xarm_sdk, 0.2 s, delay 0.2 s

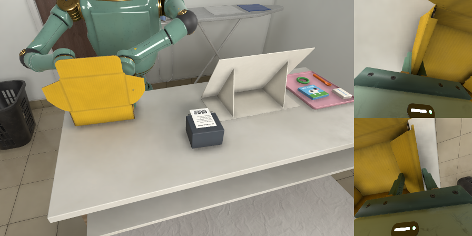R 485 -199 826, 0 0 -100, 8 -100 0, 47. L 472 26 803, 0 0 -100, 7 -100 0, 9. Base. Camera 1351 127 1400, -78 9 -62, 12 99 -1
right.set_servo_cartesian([485.4, -199.4, 825.8, 179.8, -0.2, 4.6])
right.set_gripper_position(359)
left.set_servo_cartesian([471.8, 26.2, 803.0, -179.7, 0.1, 4.2])
left.set_gripper_position(68)
base.move(0.0, 0.0, 0.0)

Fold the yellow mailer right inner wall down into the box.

right.set_servo_cartesian([487.4, -201.2, 819.6, 180.0, 0.3, 4.5])
right.set_gripper_position(274)
left.set_servo_cartesian([471.6, 26.0, 793.9, -179.7, 0.3, 4.1])
left.set_gripper_position(2)
base.move(0.0, 0.1, 0.0)
